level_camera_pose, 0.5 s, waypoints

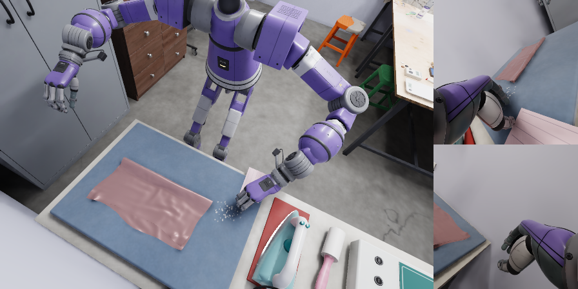R -415 571 506, -8 91 -41, -18 -42 -89, 22, tips 15 28 124, 21 65 125, 4 66 125, -12 66 122. L 195 721 277, -22 97 -12, 85 25 47, 28, tips 15 -26 124, 21 -69 125, 4 -70 125, -12 -70 122. Camera 1563, 11 81 57, 99 -13 0
R396643376492591459482458411022t500500500i500500500m500500500r500500500 L549680319478597488585525547028t500500500i500500500m500500500r500500500

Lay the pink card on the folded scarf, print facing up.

Rt500499500m500499500r500499500 L552674322474596487585529544033t500504500
